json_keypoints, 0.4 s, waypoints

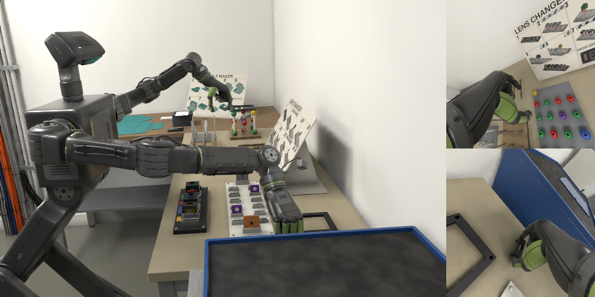R 680 -266 18, 0 0 -100, 43 -90 0, 30, tips 15 16 124, 15 77 125, 6 43 74, -10 40 66, -21 39 59. L 441 431 238, 0 -1 -100, -91 -41 0, 37, tips 15 -11 124, 15 -82 125, 7 -44 74, -10 -40 66, -22 -39 59. Base. Camera 621 -1191 558, -11 95 -29, 99 9 -6
{"right": {"points": [680.0, -266.2, 138.0, 669.4, -243.5, 18.0, 690.8, -288.3, 17.9], "thumb": [15.2, 15.6, 124.4], "index": [15.4, 77.1, 125.1], "middle": [6.2, 43.2, 74.2], "ring": [-10.0, 39.9, 66.0], "little": [-21.5, 38.8, 59.5]}, "left": {"points": [440.9, 432.1, 358.2, 414.8, 419.2, 238.3, 466.8, 442.8, 238.1], "thumb": [15.4, -10.9, 124.0], "index": [15.3, -82.5, 125.0], "middle": [6.6, -43.5, 74.2], "ring": [-9.8, -40.1, 66.2], "little": [-21.7, -39.4, 59.3]}, "base": [0.0, 0.0, 0.000]}

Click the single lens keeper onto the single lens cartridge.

{"right": {"points": [679.8, -266.3, 138.5, 673.6, -252.8, 18.5, 686.2, -279.2, 18.5], "thumb": [16.2, 33.9, 121.1], "index": [16.8, 58.7, 121.8], "middle": [6.2, 43.2, 71.2], "ring": [-10.0, 40.4, 63.5], "little": [-21.0, 39.3, 57.0]}, "left": {"points": [441.0, 432.1, 358.1, 414.7, 419.2, 238.3, 467.1, 442.8, 238.0], "thumb": [15.4, -11.0, 124.0], "middle": [6.7, -43.5, 74.3], "ring": [-9.9, -40.2, 65.6], "little": [-21.2, -39.3, 58.6]}, "base": [0.1, -0.1, 0.000]}
